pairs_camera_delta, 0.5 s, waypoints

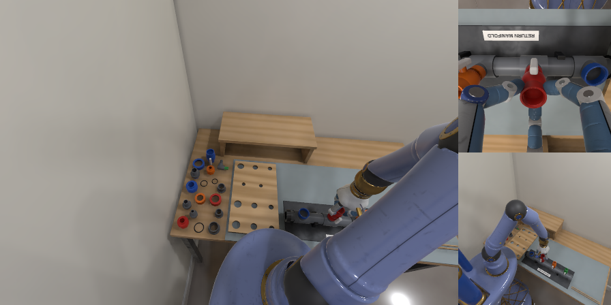R 399 208 724, 1 61 79, -81 -46 36, 26, tips 0 -23 145, 17 11 144, -16 10 144. Base. Camera 843, 0 -62 -79

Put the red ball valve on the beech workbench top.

position x=+0 y=-14 z=-18 rotation rx=+0.0 ry=-0.1 rz=+0.1 grip=-15 thumb thumb_x=+0 thumb_y=+26 thumb_z=-14 index index_x=-24 index_y=-18 index_z=-18 middle middle_x=+24 middle_y=-17 middle_z=-18 | base forward=+0 left=+0 turn_left=+0.0
